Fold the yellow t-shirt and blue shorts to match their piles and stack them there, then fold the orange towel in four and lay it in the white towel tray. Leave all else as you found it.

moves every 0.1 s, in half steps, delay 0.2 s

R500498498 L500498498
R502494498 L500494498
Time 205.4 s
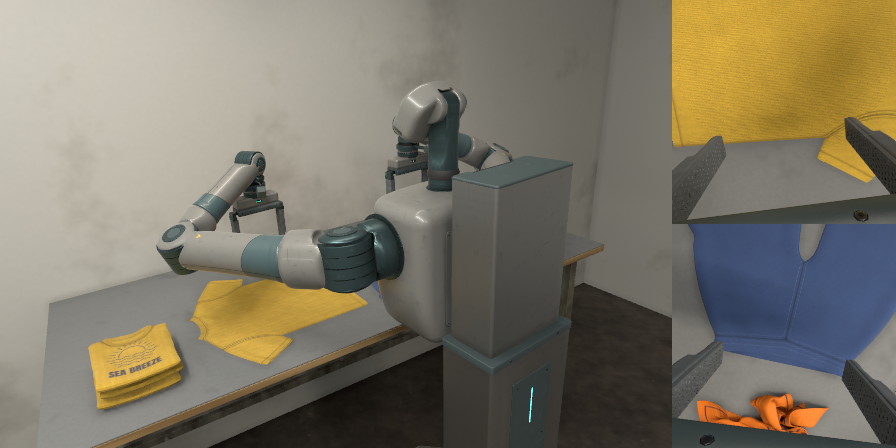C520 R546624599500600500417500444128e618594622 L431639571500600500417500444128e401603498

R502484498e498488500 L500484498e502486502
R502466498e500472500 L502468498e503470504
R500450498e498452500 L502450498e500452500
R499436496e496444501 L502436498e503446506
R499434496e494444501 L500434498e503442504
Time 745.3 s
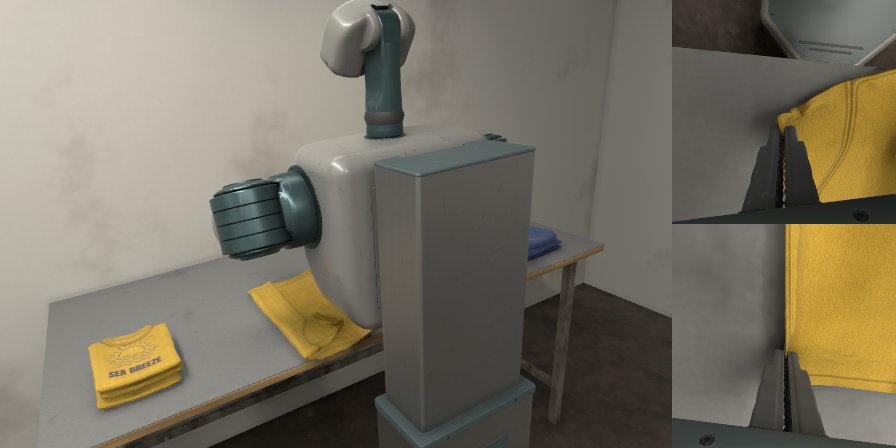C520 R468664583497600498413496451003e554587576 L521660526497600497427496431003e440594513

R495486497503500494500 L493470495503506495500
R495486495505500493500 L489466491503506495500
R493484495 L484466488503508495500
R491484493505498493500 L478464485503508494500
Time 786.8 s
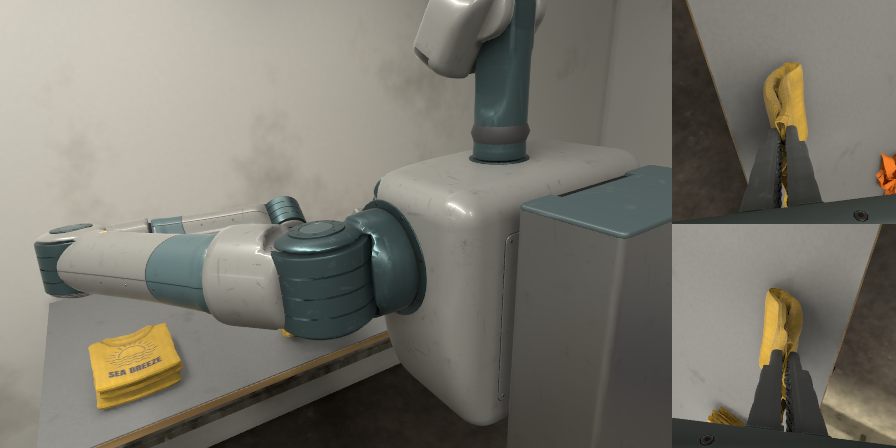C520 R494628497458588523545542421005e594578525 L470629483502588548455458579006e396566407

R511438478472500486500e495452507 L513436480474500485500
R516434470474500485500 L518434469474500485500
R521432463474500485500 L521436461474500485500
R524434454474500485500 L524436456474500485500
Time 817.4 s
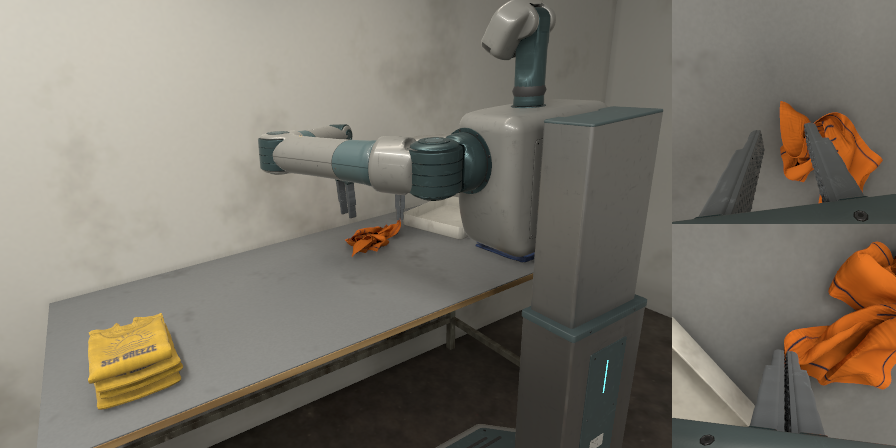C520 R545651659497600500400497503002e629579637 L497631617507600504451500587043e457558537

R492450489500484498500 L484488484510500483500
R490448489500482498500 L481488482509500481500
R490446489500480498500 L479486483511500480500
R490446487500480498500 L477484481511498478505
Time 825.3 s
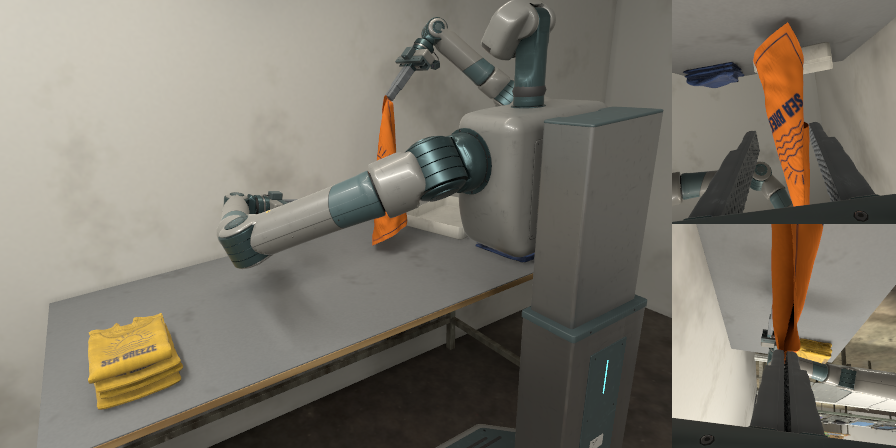C520 R536540632439571465549500413002e639548639 L475615598585521548451500587055e443595483

R506480499 L528526512495500507505
R506478501497500506500 L530530514495500509500
R506476501497500506500 L534532515495500511505
R506474501497500506500 L537536517495500511500
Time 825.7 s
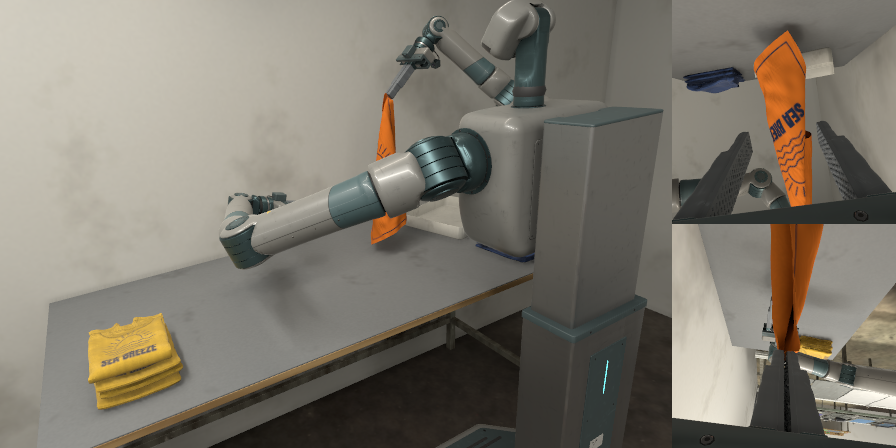C520 R536537632437569464549500413002e639547639 L479619600584525548451500587070e443596485

R508472499497500506500 L539538519493500511505
R506472499497500506500 L539540519493500511500
R506472499497500506500 L541540521494500513505
R506470499497500506500 L541540521494498513500e506504527
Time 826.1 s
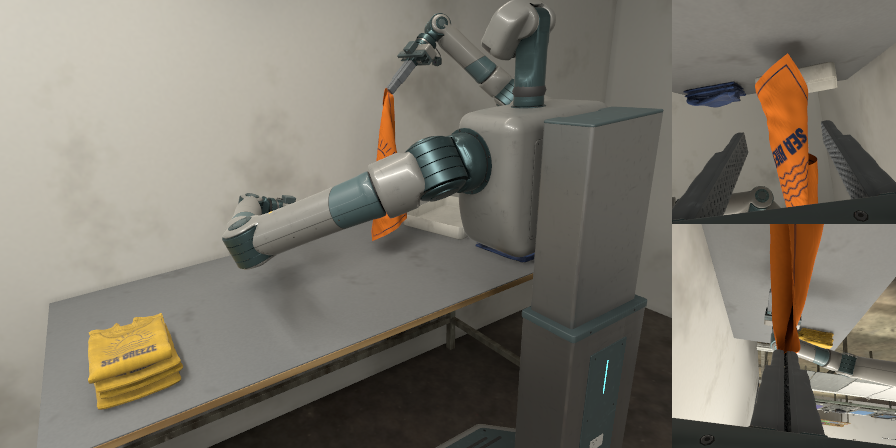C520 R537533633435566463549500413002e640547639 L484625603583531547451500587080e444598488

R508470499497500506500 L541542521494498513505e506502525
R508470499497500506500 L541542519494500513500e506500529
R508470501497500506500 L539542519493500511500
R506472501497500506500 L537538519493500511500
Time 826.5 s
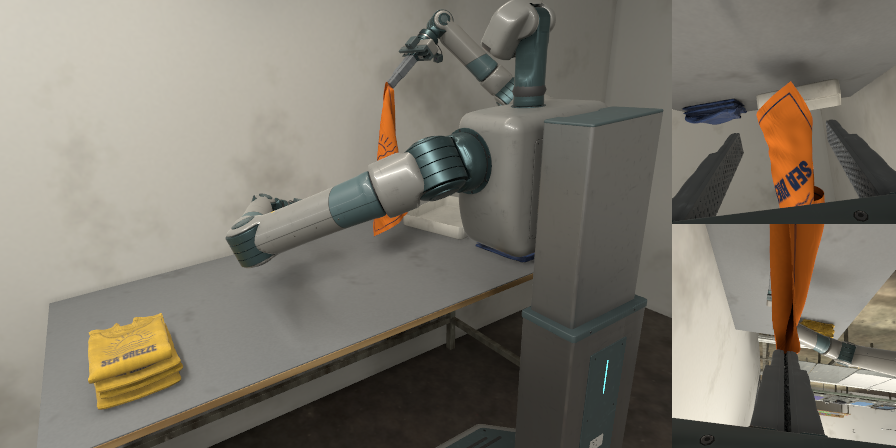C520 R537529633433563462549500413002e640545639 L491632607580539546450500587090e445598491

R504474501497500506500 L535538517493500511500
R504476499497500506500 L533534518495500511500
R506476497497500506500 L530532516495500509500
R506478497 L526526513497500508500
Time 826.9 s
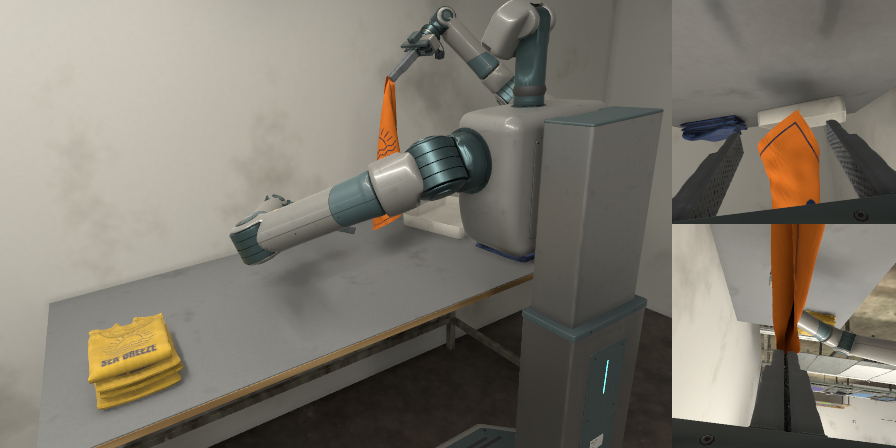C520 R538524634430560461549500413002e640545639 L497639610578545544451500587090e446599496

R506482499499500504500 L522520511497500506500
L517514506
R502494498
R502496498
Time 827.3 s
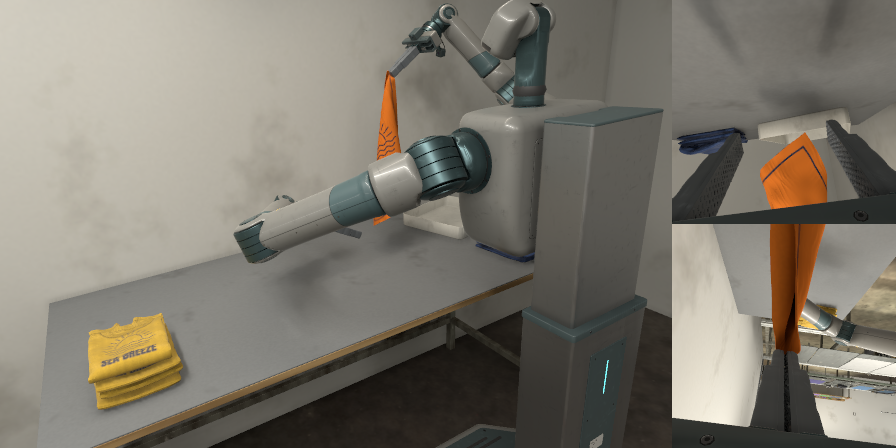C520 R538521634429558460549500413002e640544639 L501644612576549543451500587090e447600499

hold
hold
hold
hold
hold
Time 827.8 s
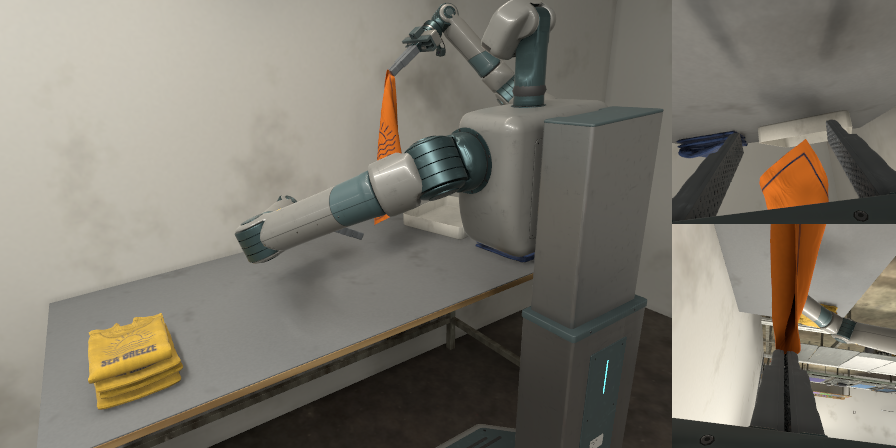C520 R538521634429558460549500413002e640544639 L501645613576550543451500587090e447600499

hold
hold
hold
hold
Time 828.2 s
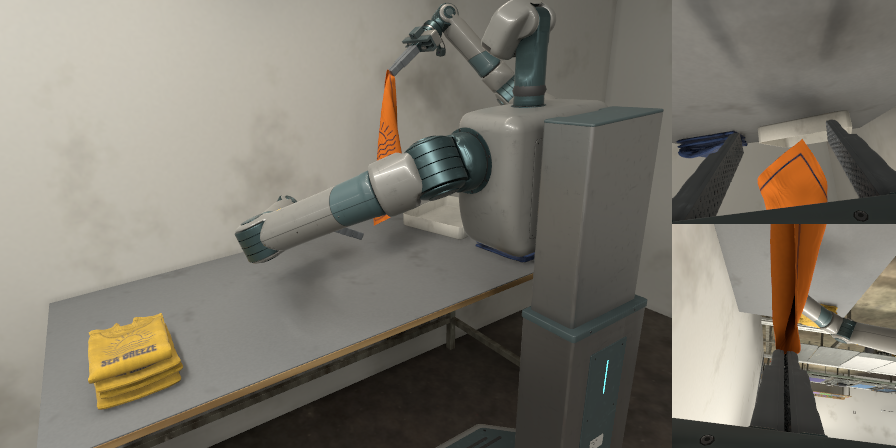C520 R538521634429558460549500413002e640544639 L501645613576550543451500587090e447600499

L513498506
L524500515
L538500523e510502531
L545500530500500500503e513504537
L553500533e516506542
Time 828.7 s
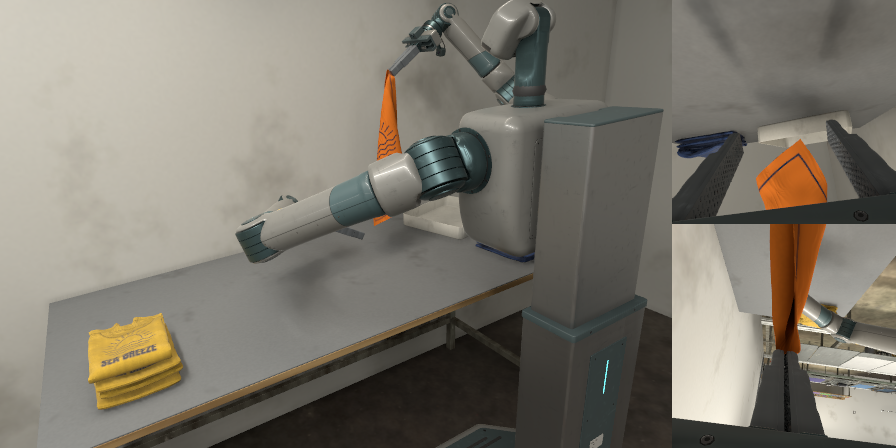C520 R538521634429558460549500413002e640544639 L503645614576550543451500587090e448601501

L558502536502500498495e520510546
L562500540e523512547
L564500542
L566502541
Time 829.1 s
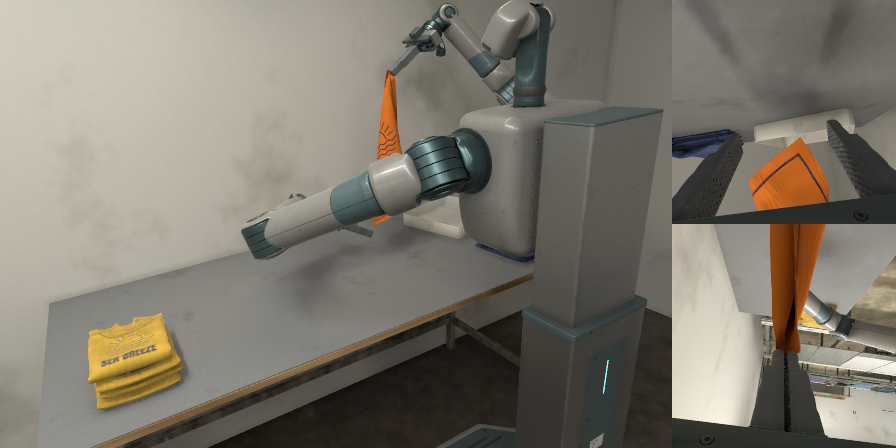C520 R538521634429558460549500413002e640544639 L512645620576549543451500587087e451601508

L564502540502498498500
L560502536
L555502535502498498503
L547500530e524504541
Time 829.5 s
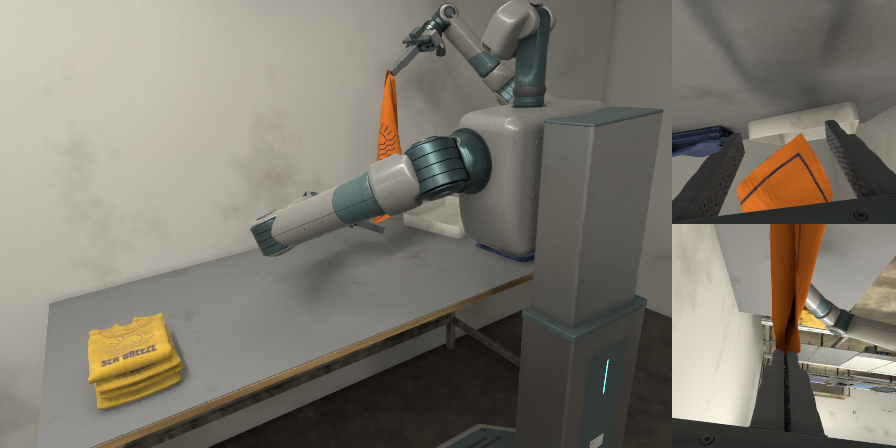C520 R538521634429558460549500413002e640544639 L523646627576548543451500587087e455604515

L539500523500500500495
L526498515
hold
hold
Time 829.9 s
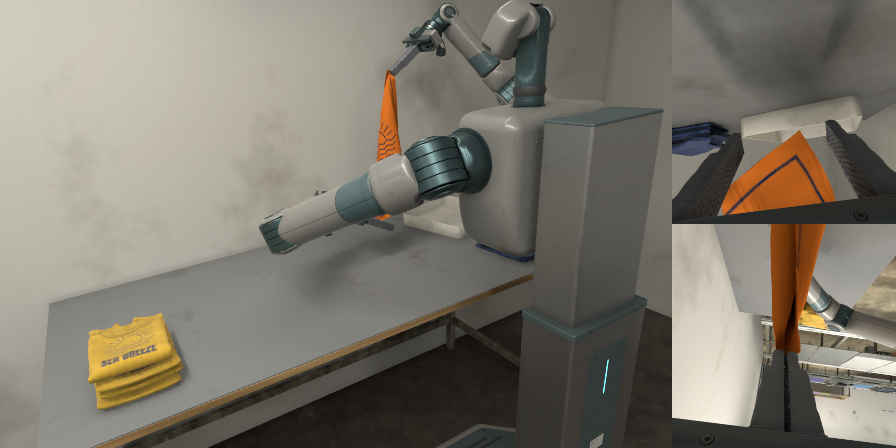C520 R538521634429558460549500413002e640544639 L530647633577547544450500587085e458604521

hold
hold
hold
hold
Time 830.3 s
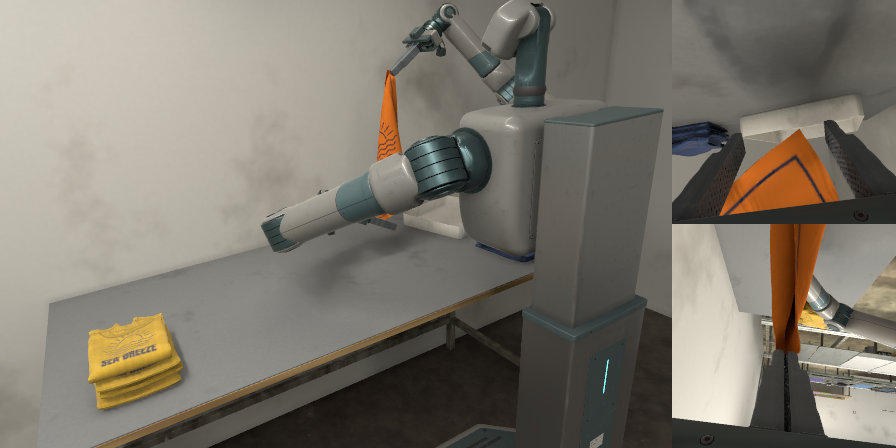C520 R538521634429558460549500413002e640544639 L531647633577547544450500587085e458604521

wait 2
L500498498
L497498496
hold
L500498498
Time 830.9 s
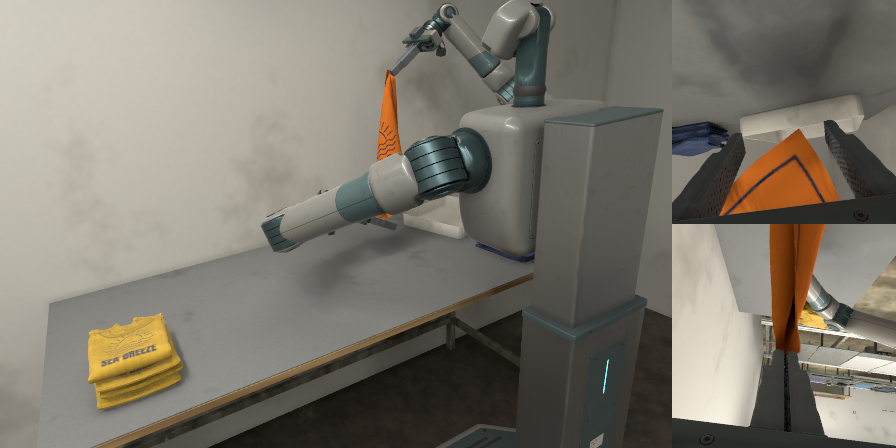C520 R538521634429558460549500413002e640544639 L531646633577547544450500587085e458604521

hold
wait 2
L500498498502500500480
L500496500502500500460
hold
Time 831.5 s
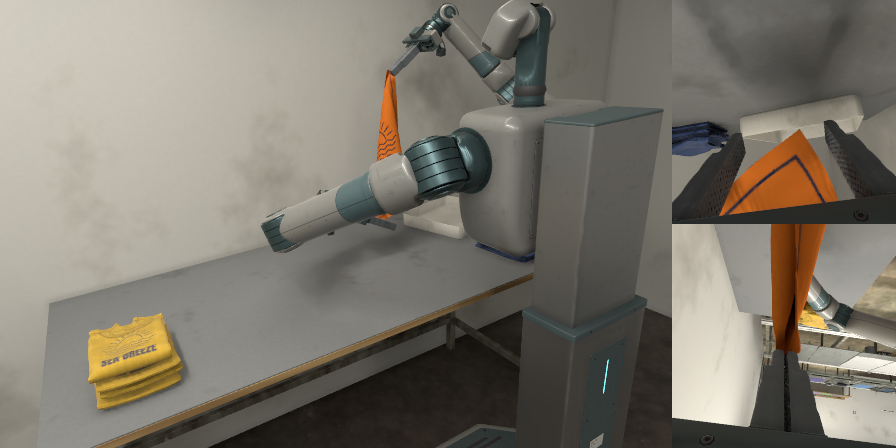C520 R538521634429558460549500413002e640544639 L531647633577547544450500587085e458604521

L498496502500500500490
L498498502500500500490
L498498502500500500490
L500498500500500500490
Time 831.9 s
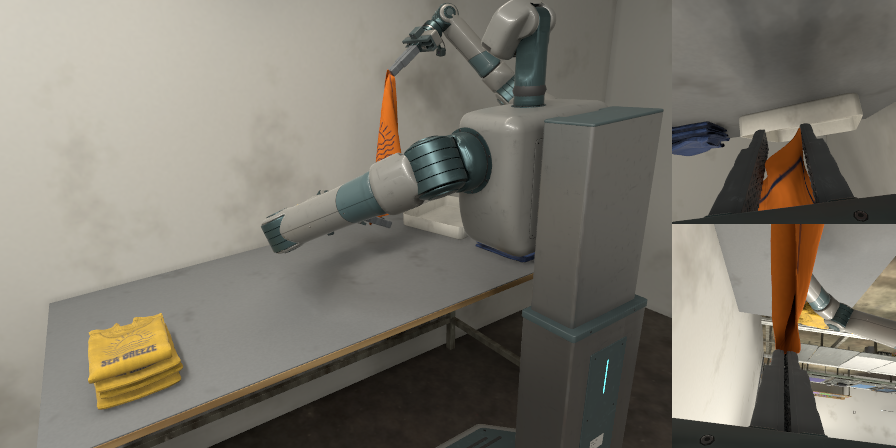C520 R538521634429558460549500413002e640544639 L530646634577547544450500587035e458605521

L500496500500500500490
L498496502500500500490
L498496502500500500492
L498496502500500500492
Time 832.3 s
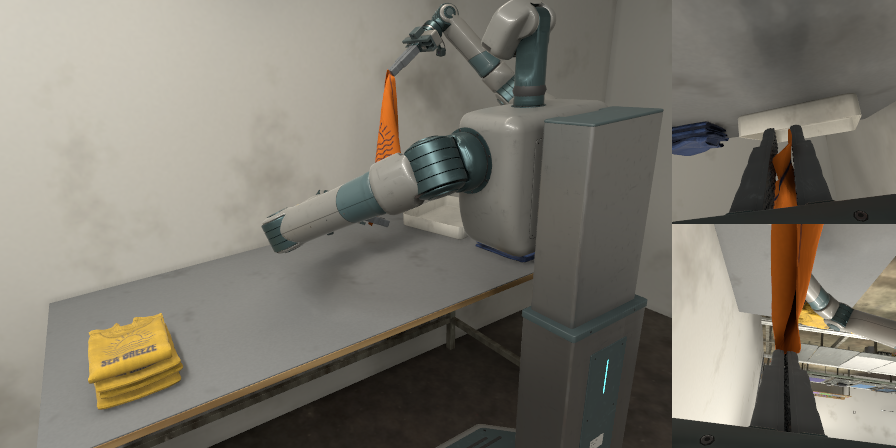C520 R538521634429558460549500413002e640544639 L530646634577547544450500587015e459605522

L498496502500500500495
hold
hold
hold
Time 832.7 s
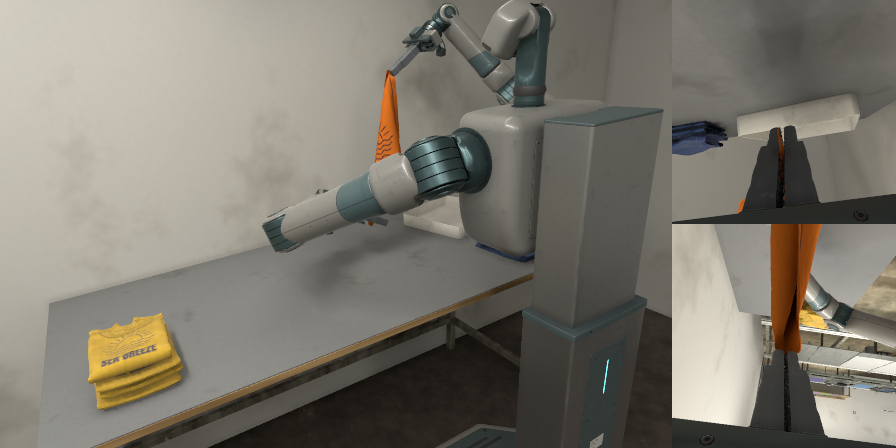C520 R538521634429558460549500413002e640544639 L530646635577547544451500587003e459604522

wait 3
R502498498 L499498496
R506502501 L489498491500500502500
R511506507 L476496487
R516508510 L465494483499500504500
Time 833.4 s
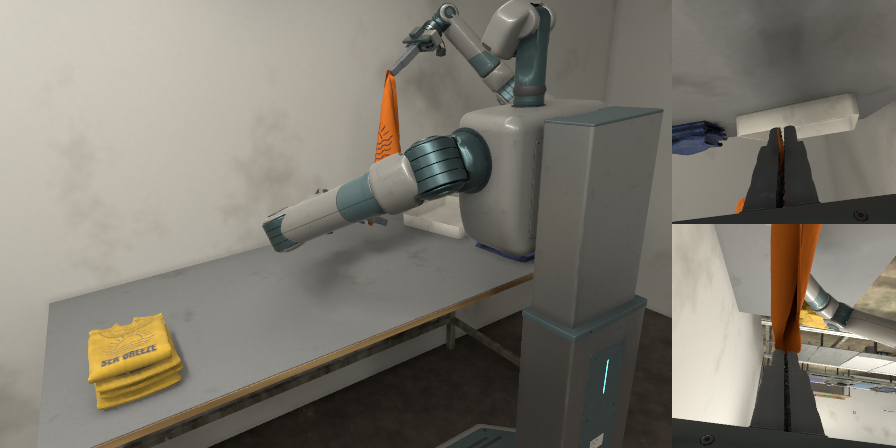C520 R538521634429558460549500413002e640544639 L529646635577547544451500587003e459604522

R516510512500498498500e510500501 L461494479
R518512514e510500501 L454492476497500505500
R518514516502500498500e512504500 L450490473497500505500
R520516515502500498500 L448488473497500505500
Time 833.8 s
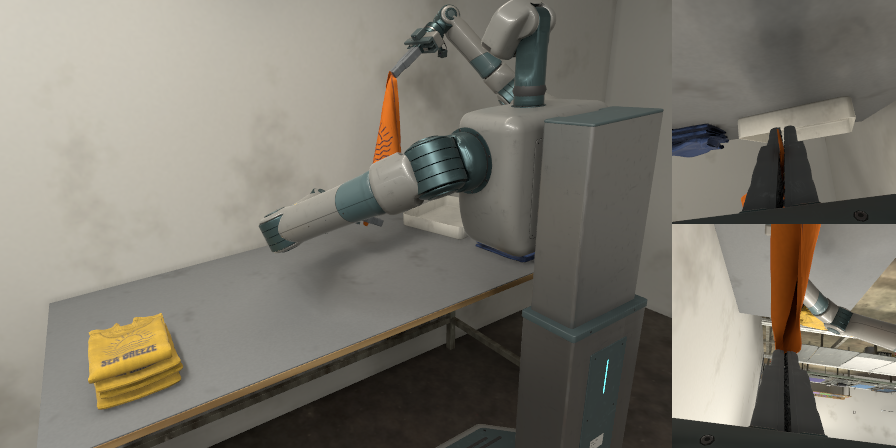C520 R540522636429558460549500413002e643545639 L524645632576549543450500587003e456603519

R521518517502500498500 L446488471497500506500e479478479
R521522517502500498500 L444486471e481478480
R523524519502500498500 L439486470497502506500e481476478
R523524519504500497500 L437484470497502506500e483478478
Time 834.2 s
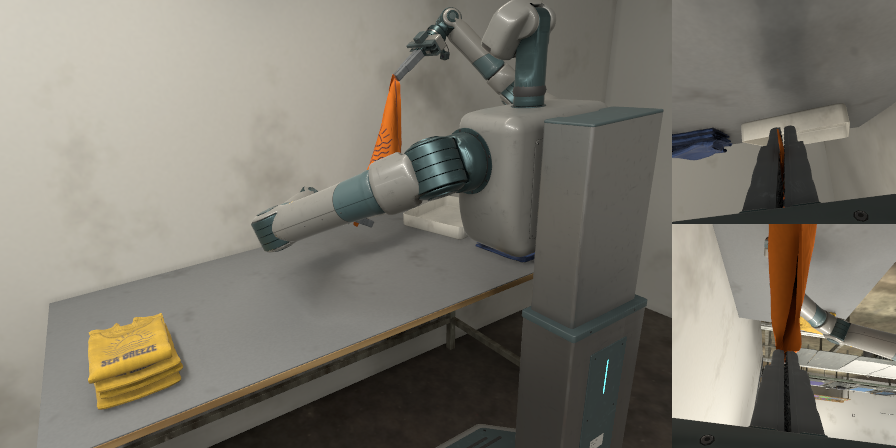C520 R543526639430559460549500413002e645546639 L514644628574552543450500587003e452599514

R523526519501500496500 L435482469497500506500e481476476
R523528521501500496500 L435478467497500506500
R521532521 L433476465495500507500
R521536521504500497500 L433472467495500507500
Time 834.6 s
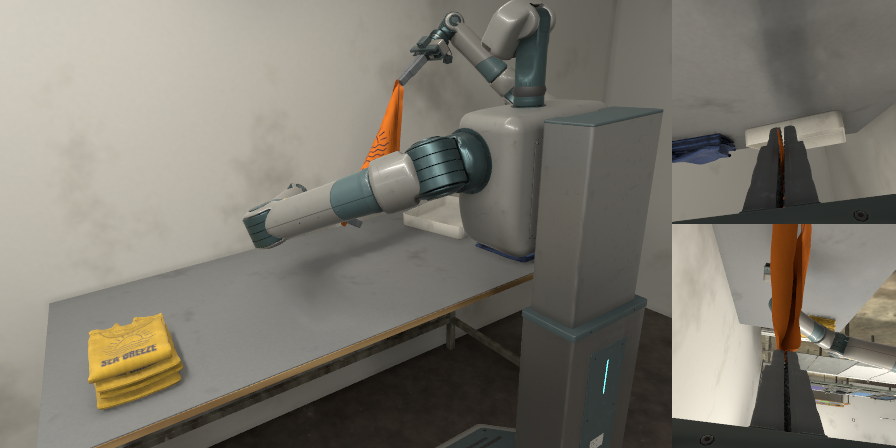C520 R547530643431561461549500413002e648548640 L504642623572555542450500587003e448595509

R521538519504500497500 L433470469495500507500
R521540519503500495500 L433468469497500506500
R519544518 L433464469497500506500e485468482
R517546518501500496500 L435462469497500506500e486464484
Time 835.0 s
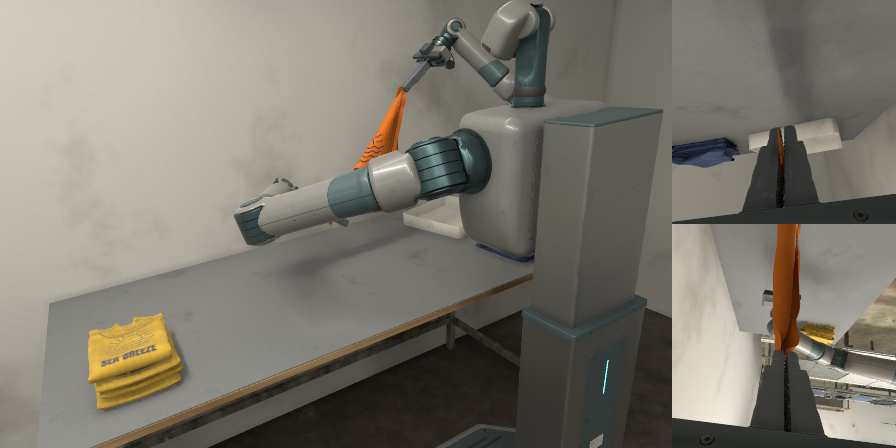C520 R550536647432562462549500413002e651552640 L492637618570559540450500587003e445590504

R514548516 L437462468495502507500
R514552516502500498500 L437460470495502509500
R512554516502500498500 L438458472495500509500
R510554517501500496500 L442456474497500508500
